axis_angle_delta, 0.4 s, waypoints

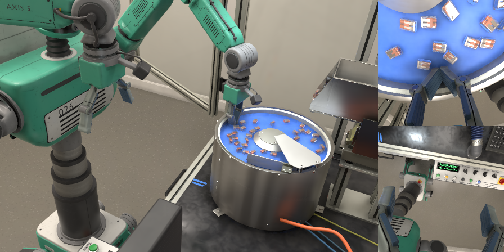R 413 -233 237, 0 0 -100, 0 -100 0, 116. L 523 224 9, 0 0 -100, -21 -98 0, 0. Base. Camera 859 -728 651, -38 74 -56, 88 48 4

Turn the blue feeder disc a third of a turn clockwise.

right position: 0.1 0.0 0.0
left position: 0.5 2.3 -0.6; rotation: 0.02 0.01 -1.00 8.6
base: 0.0 0.0 0.0
